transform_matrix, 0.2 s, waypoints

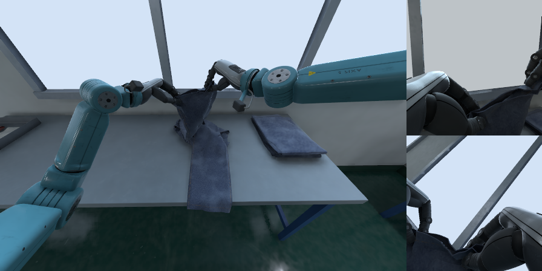R 613 -20 392, 55 49 -67, 54 40 74, 0, tips 14 40 125, 21 51 126, 5 51 126. L 608 90 344, 23 -74 -63, -95 -2 -33, 0, tips 16 -44 122, 20 -58 125, 4 -54 124. Base. Head 0 40. Camera 159 0 558, 77 0 -64, 0 -100 0
right matrix: -0.635 0.540 0.553 0.613 0.772 0.401 0.494 -0.020 0.046 0.740 -0.671 0.392; gripper: 0.000; thumb: 0.014 0.040 0.125; index: 0.021 0.051 0.126; middle: 0.005 0.051 0.126
left matrix: -0.228 -0.945 0.233 0.608 -0.673 -0.020 -0.740 0.090 0.704 -0.326 -0.631 0.344; gripper: 0.000; thumb: 0.016 -0.044 0.122; index: 0.020 -0.058 0.125; middle: 0.004 -0.054 0.124
base: 0.000 0.000 0.000
head: 0.000 0.699

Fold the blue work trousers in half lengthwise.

right matrix: -0.628 0.544 0.557 0.595 0.777 0.389 0.495 -0.040 0.053 0.743 -0.667 0.377; thumb: 0.019 0.072 0.110; index: 0.019 0.031 0.116; middle: 0.005 0.040 0.120
left matrix: -0.392 -0.855 0.340 0.593 -0.757 0.089 -0.648 0.078 0.523 -0.511 -0.682 0.345; thumb: 0.018 -0.063 0.112; index: 0.020 -0.040 0.117; middle: 0.005 -0.049 0.121
head: 0.010 0.699
